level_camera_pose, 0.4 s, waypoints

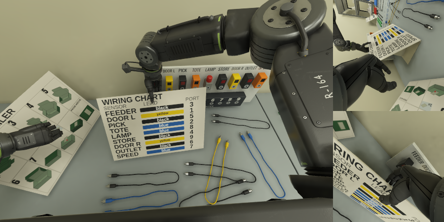R -56 437 375, 7 87 -49, -13 50 86, 37, tips 13 15 104, 18 64 105, 3 64 105, -10 65 102, -23 67 92. L -384 456 227, -16 75 65, -97 0 -23, 14, tips 13 -21 104, 12 -58 106, 5 -37 63, -8 -34 55, -18 -33 50. Base. Head -3 54. Camera 1532, 0 82 58, 100 0 0
R486609344507587451487550586037t500500500i500500500m500500500r500500500l500500500 L404614307484575565403500477014t500500500i500500500m500500500r500500500l500500500 B500500500 E500500

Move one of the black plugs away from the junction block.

R486609344507587451487550586026t500506500i500494500m500494500r500492500l500494500 L404614307485575565403500477014t500501500 B500501500
